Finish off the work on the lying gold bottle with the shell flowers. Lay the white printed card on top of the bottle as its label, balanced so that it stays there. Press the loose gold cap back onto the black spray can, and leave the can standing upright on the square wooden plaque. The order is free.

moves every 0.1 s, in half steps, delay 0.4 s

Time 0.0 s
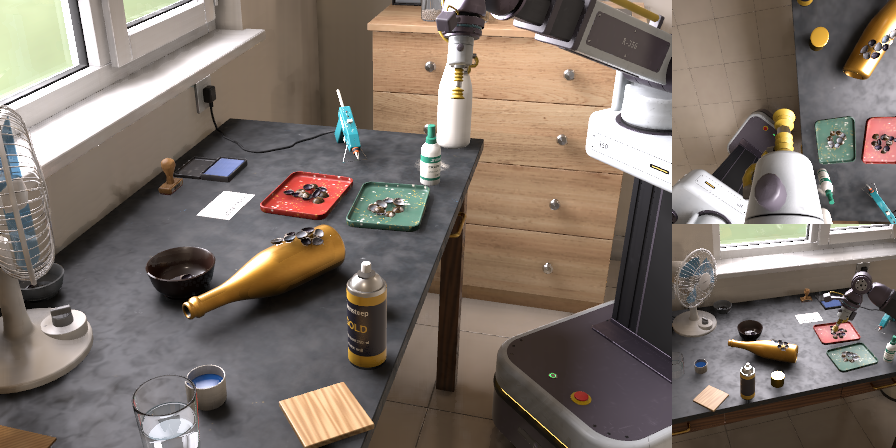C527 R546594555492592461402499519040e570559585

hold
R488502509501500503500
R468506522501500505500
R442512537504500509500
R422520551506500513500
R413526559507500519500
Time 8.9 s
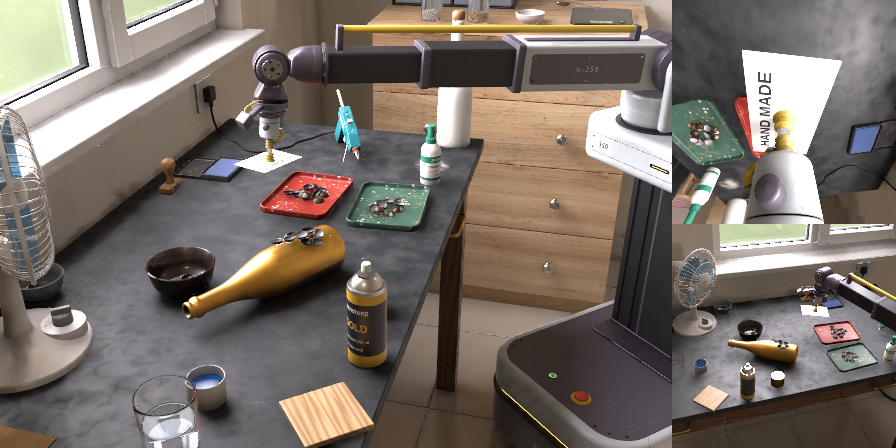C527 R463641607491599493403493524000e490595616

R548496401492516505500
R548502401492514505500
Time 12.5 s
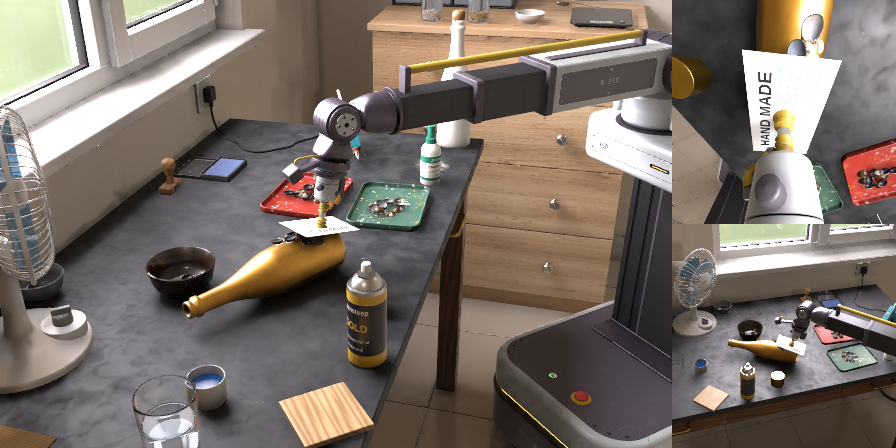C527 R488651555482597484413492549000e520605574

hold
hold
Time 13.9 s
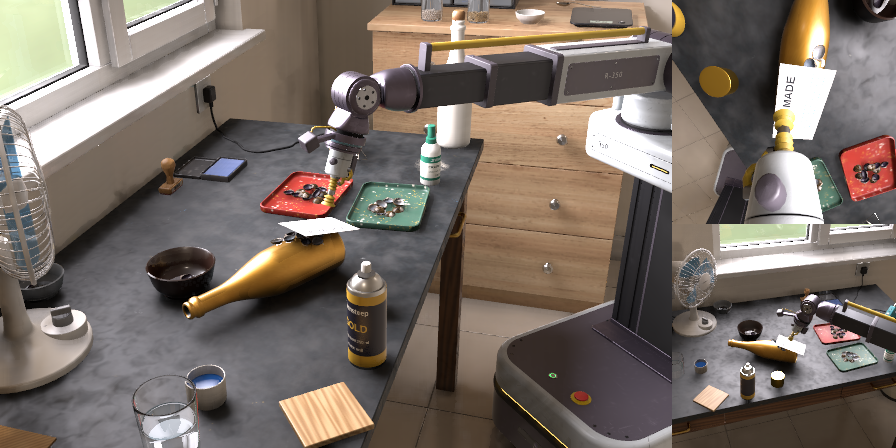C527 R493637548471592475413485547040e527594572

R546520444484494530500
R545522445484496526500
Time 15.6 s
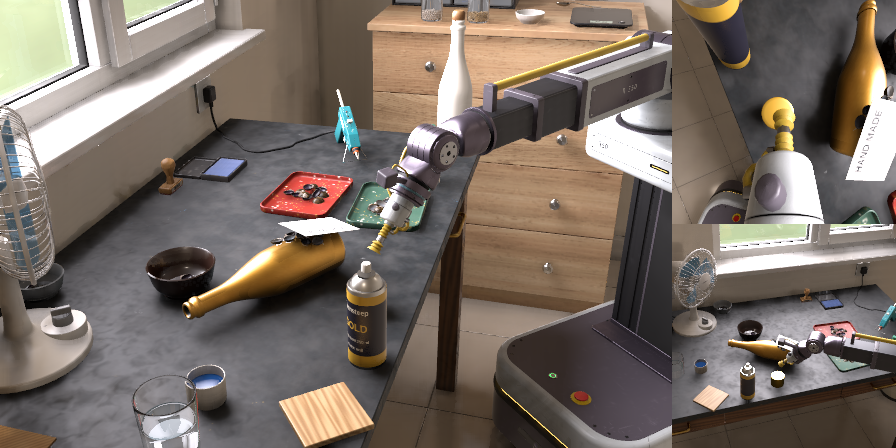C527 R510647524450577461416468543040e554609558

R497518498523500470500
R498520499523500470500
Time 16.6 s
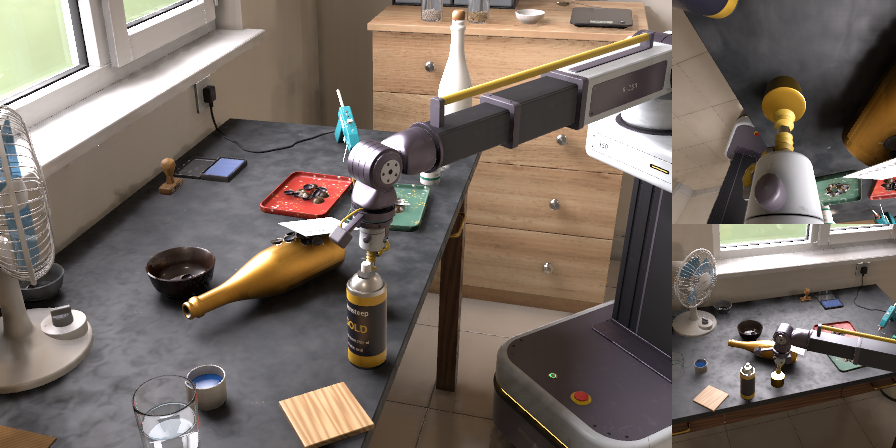C527 R509658524498600498407498536040e530610540

hold
R500502500500500500460
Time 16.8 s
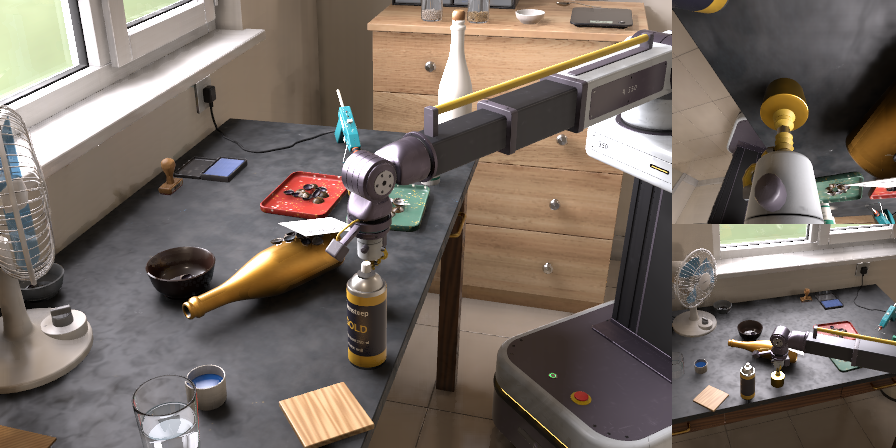C527 R509662523500600500407500536040e529613539

hold
hold
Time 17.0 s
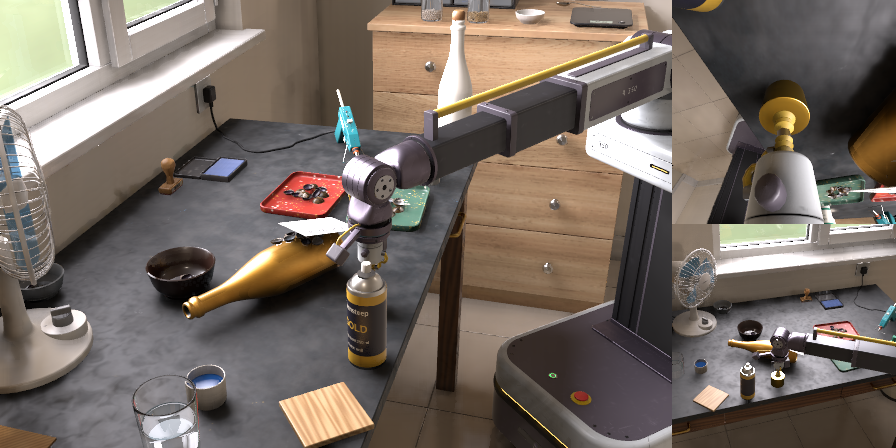C527 R509663524500600500407500536040e529614539

hold
hold
hold
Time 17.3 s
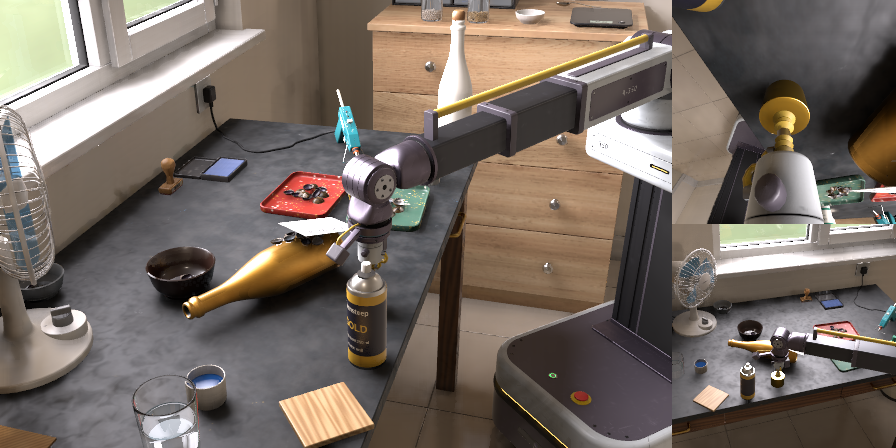C527 R509663524500600500407500536040e529614539

hold
hold
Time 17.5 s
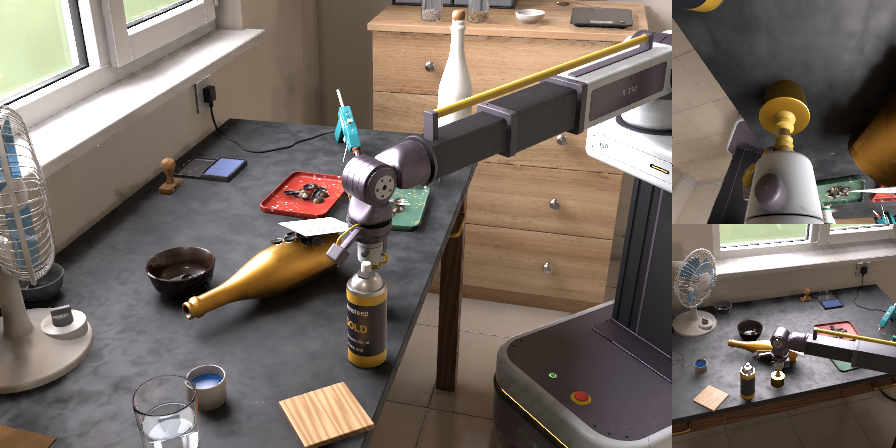C527 R509663524500600500407500536000e529614539

R500486500
R498464499
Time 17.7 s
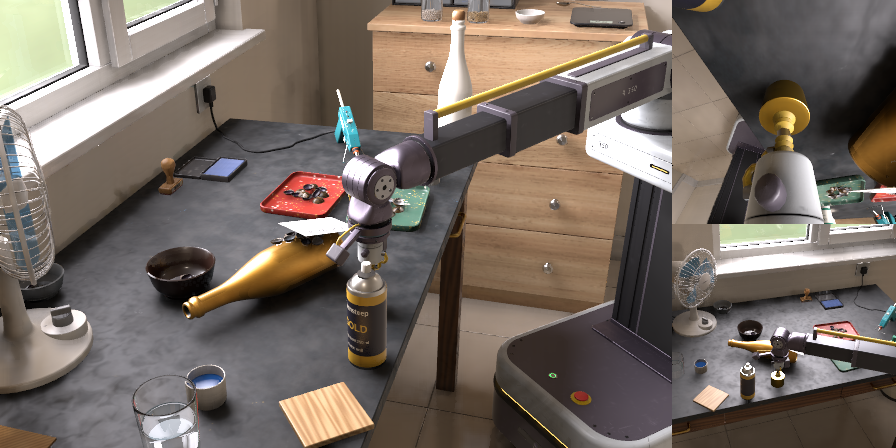C527 R509663524500600500407500536000e529614539

R499434495
R500408488
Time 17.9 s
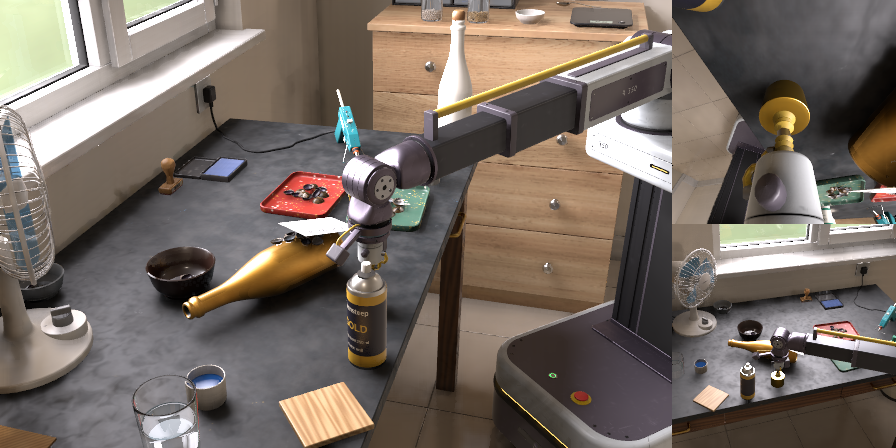C527 R509663524500600500407500536000e529614539

R500394481
R498390473
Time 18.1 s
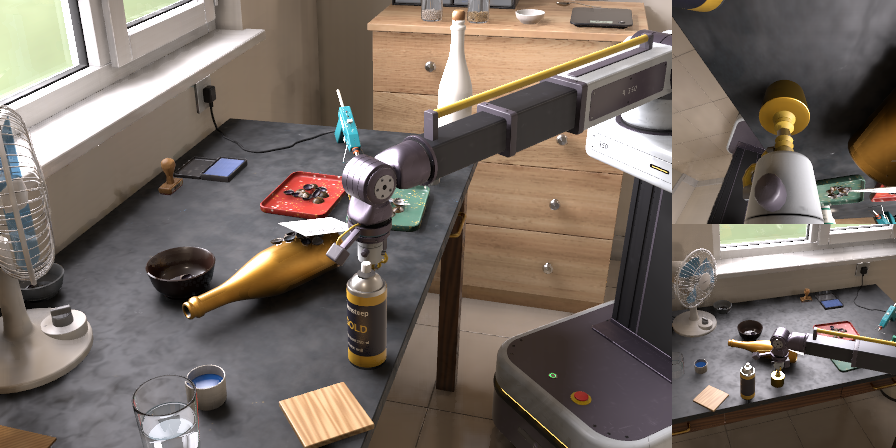C527 R509663523500600500407500536000e529613539

R497392463
R499398452500498500500
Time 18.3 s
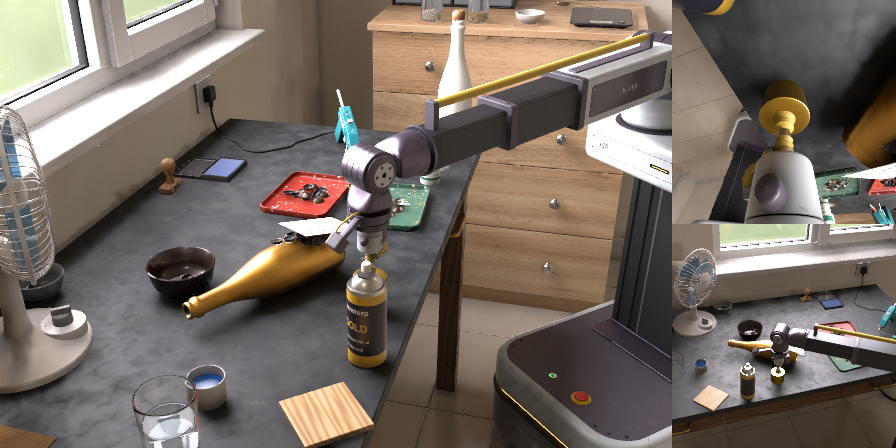C527 R509656523500600500407500536000e529608538

R496404441
R494412429
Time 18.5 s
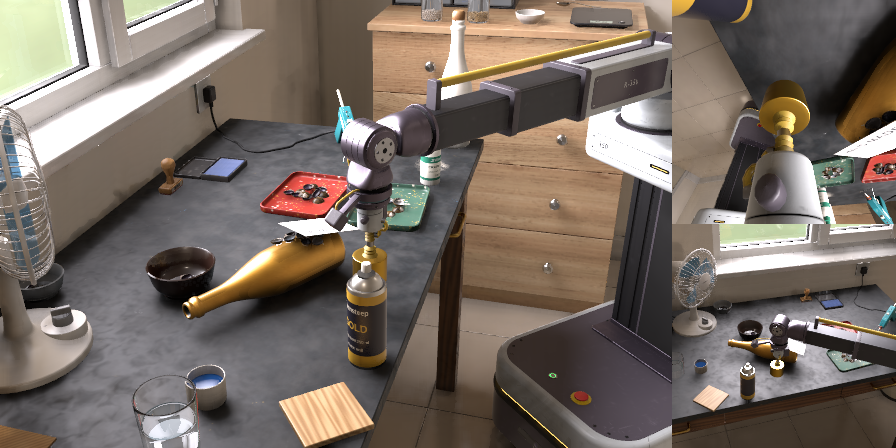C527 R509645521500600500407500536000e529598537

R494432417
R494456405500498500500
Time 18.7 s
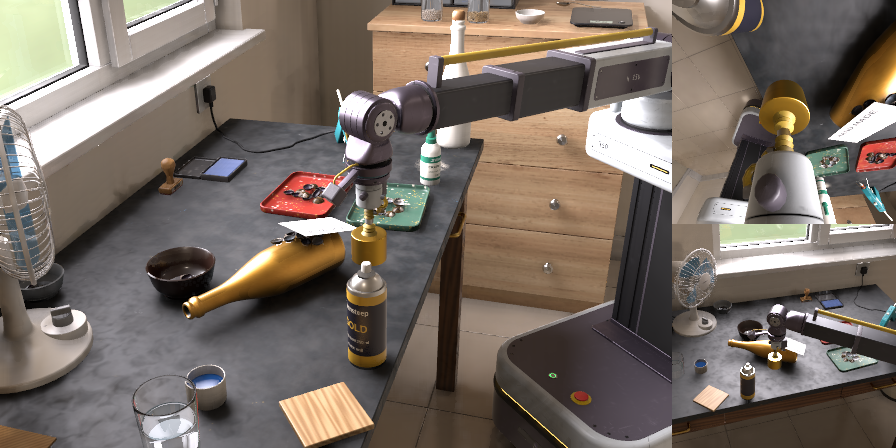C527 R509631516500600500407500536000e528583531

R496488414
R496516434
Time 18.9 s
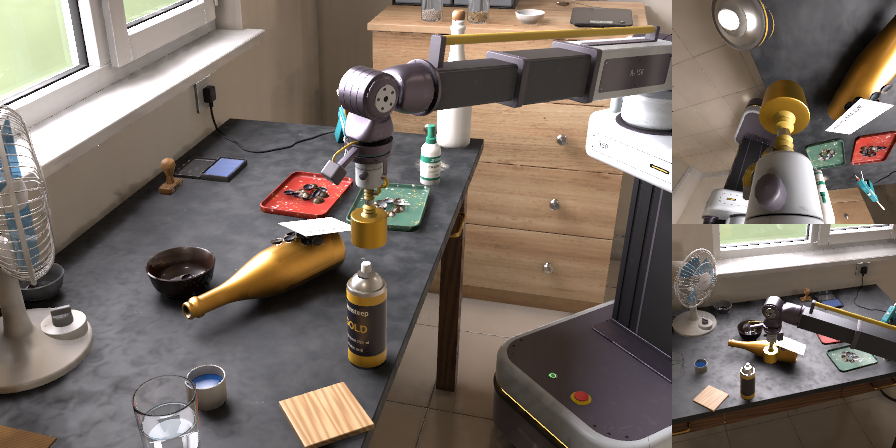C527 R508623512500600500406500535000e527579528

R497526463
R499514486
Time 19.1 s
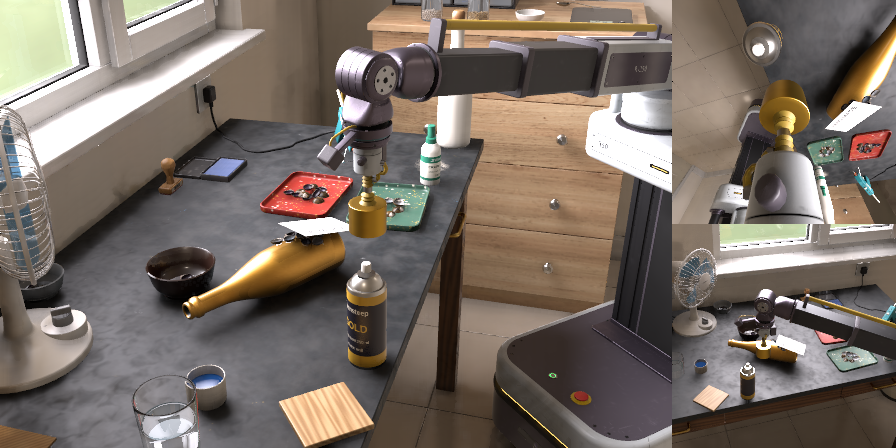C527 R508615503500600500406500535000e526571519

hold
hold
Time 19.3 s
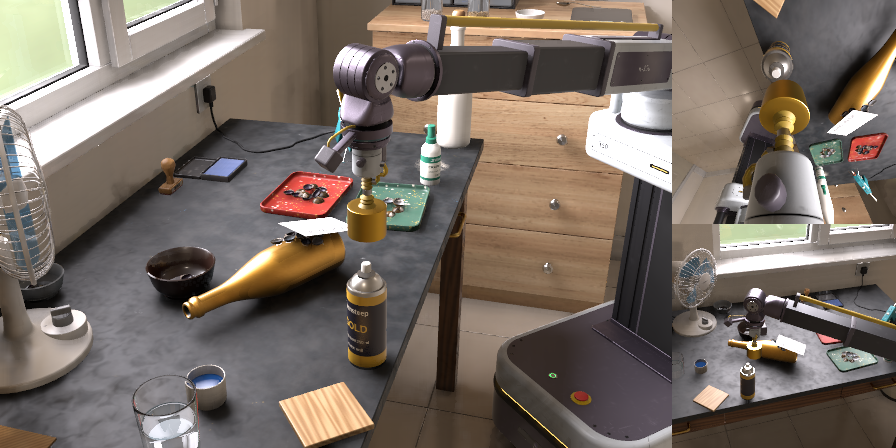C527 R507613493500600500406500535000e525570510

hold
R499516502
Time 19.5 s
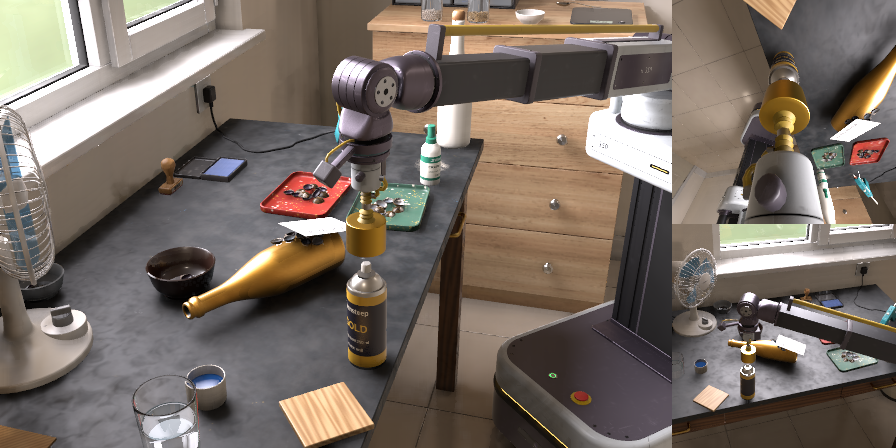C527 R507617488500600500406500535000e524572506

R498530503
R498538503
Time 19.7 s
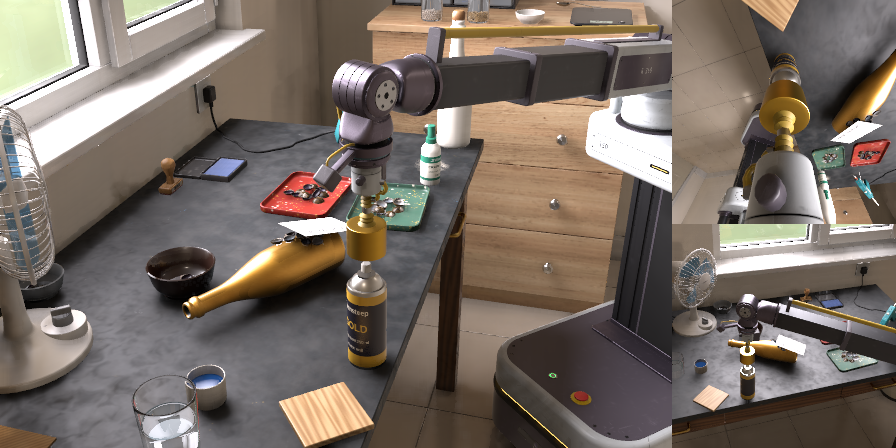C527 R507616488500600500406500535000e524572506

R499538502
R500538500
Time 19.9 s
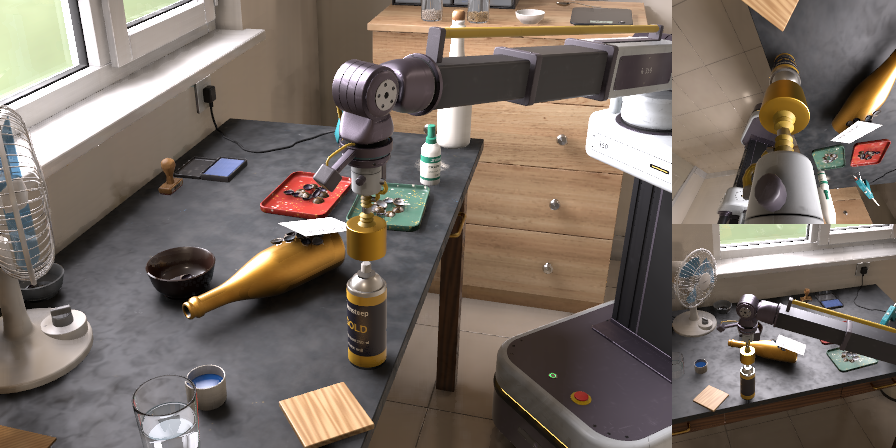C527 R507616488500600500406500535000e524572506

R500534500
R500526500
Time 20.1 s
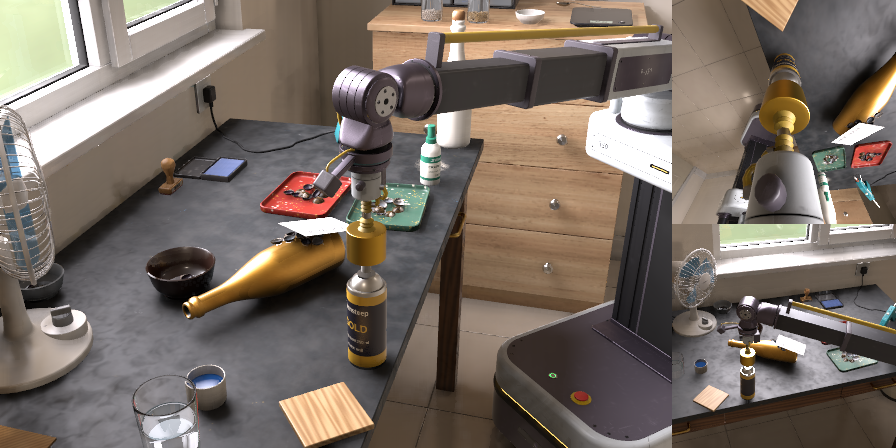C527 R507620489500600500406500535000e524575506

R500518500
R500514500
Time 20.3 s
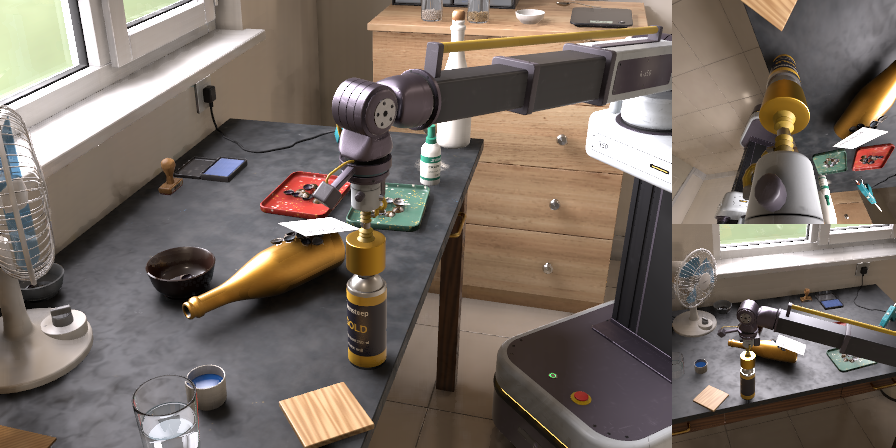C527 R507624489500600500406500535000e524579506

R500514500
R500518500
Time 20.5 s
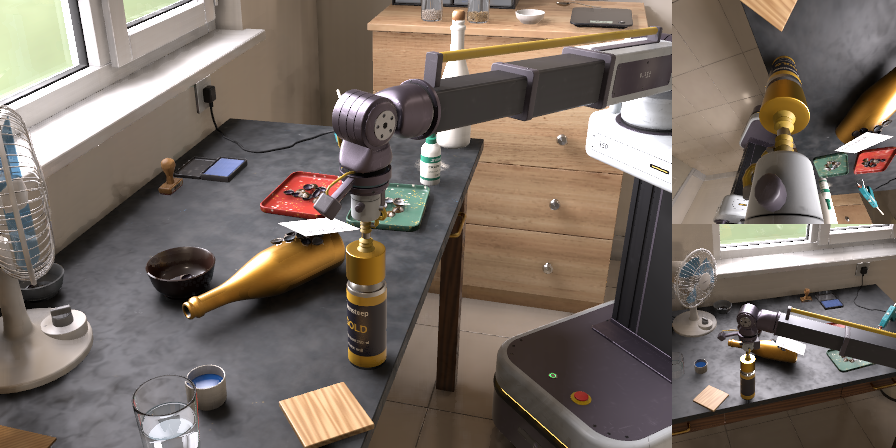C527 R506627489500600500406500535000e524582506

R500520500
hold
